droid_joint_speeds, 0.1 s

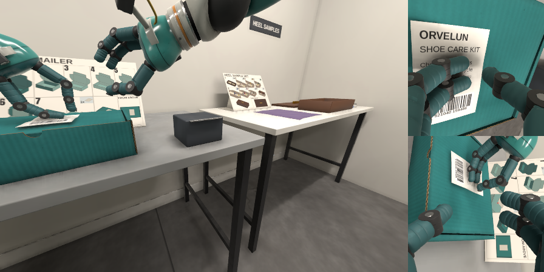R joints 133 46 -105 108 139 2 -7, 475 178 179, 12 90 -41, 50 30 81, 50, tips 0 -34 145, 12 33 146, -12 33 147. L joints 116 105 -96 112 -68 50 -24, 513 334 106, 33 -35 -88, 57 -66 48, 12, tips 0 15 146, 12 -15 147, -12 -12 146. Torso joints 385. Base. Head 0 19. Camera 188 -1 151, 95 0 -32, 0 -100 0

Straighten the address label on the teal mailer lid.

[-0.02, 0.04, 0.02, 0.02, -0.01, -0.02, -0.01, 0.60, 0.000, 0.000, 0.000, 0.000, 0.000, 0.000, 0.000, 0.000, 0.000, 0.00, 0.11, 0.04, 0.30, -0.16, -0.03, 0.25, 0.77, 0.000, 0.000, 0.000, 0.000, 0.000, 0.000, 0.000, 0.000, 0.000, 0.000, 0.000, 0.000, 0.00, 0.00, 0.00]
